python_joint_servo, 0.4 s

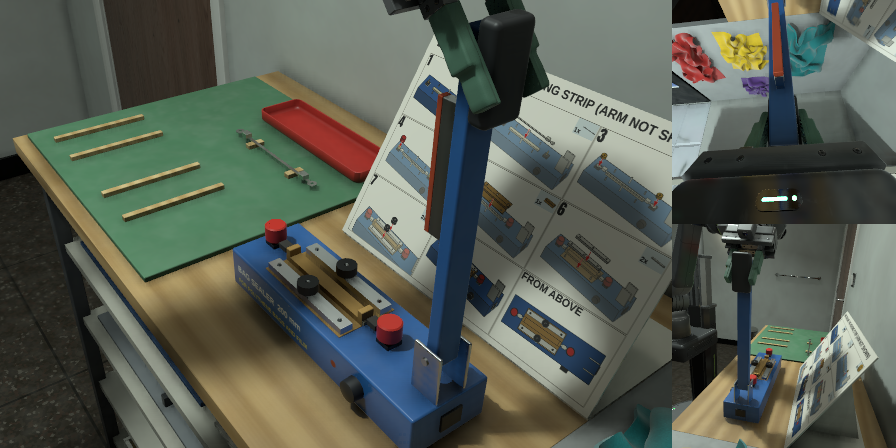R joints -67 41 51 -37 72 70, 483 550 377, 64 4 -77, -7 100 0, 40. Torso joints 472. Base. Camera 816 198 571, -70 45 -55, 53 85 1
arm.servo_j([-1.176, 0.713, 0.886, -0.650, 1.253, 1.225])
arm.gripper.move(0.040)
torso.move(0.472)
base.move(0.000, 0.000, 0.000)

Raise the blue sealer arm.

arm.servo_j([-1.163, 0.731, 0.860, -0.638, 1.269, 1.208])
arm.gripper.move(0.032)
